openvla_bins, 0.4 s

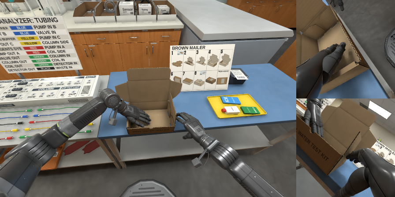R 165 148 621, -30 15 94, -39 -92 3, 96, tips 15 -12 123, 19 104 125, 4 106 125, -12 107 122, -28 105 102. L -95 140 669, -18 65 74, -98 -3 -21, 30, tips 55 -104 74, 26 -144 97, 4 -153 102, -18 -145 97, -39 -121 88. Base. Head -3 46. Camera 1397, 0 -67 -74

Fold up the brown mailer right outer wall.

130 125 127 126 127 125 255 128 128 128 129 130 127 128 128 128 128 128 128 128 128 128 128 128 128 128 128 128 39 128 128 128 128 128 128 129 128 128 128 128 128 128 128 128 128 128 128 128 128
